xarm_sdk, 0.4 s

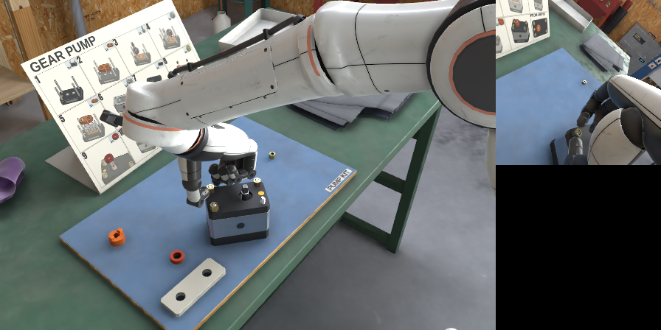R 627 -93 100, -1 0 -100, 8 -100 0, 9, tips 25 45 155, 25 88 157, 9 62 105, -14 57 94, -30 55 84. Base. Camera 199 396 708, 44 -62 -64, -82 -58 0
arm.set_servo_cartesian([626.9, -92.7, 99.6, -179.7, 0.4, 4.6])
arm.set_gripper_position(56)
arm.move_thumb(24.6, 45.0, 154.7)
arm.move_index(25.4, 88.5, 156.8)
arm.move_middle(9.1, 62.0, 105.0)
arm.move_ring(-14.1, 56.7, 93.8)
arm.move_little(-30.1, 55.4, 84.5)
base.move(0.0, 0.0, 0.0)

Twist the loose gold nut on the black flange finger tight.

arm.set_servo_cartesian([626.7, -92.6, 99.3, -180.0, -0.1, 7.0])
arm.set_gripper_position(54)
arm.move_thumb(25.1, 45.5, 154.9)
arm.move_index(25.3, 88.7, 156.9)
arm.move_middle(9.1, 62.0, 105.1)
arm.move_ring(-14.2, 56.9, 93.3)
arm.move_little(-29.6, 55.3, 84.3)
base.move(0.0, -0.1, 0.0)
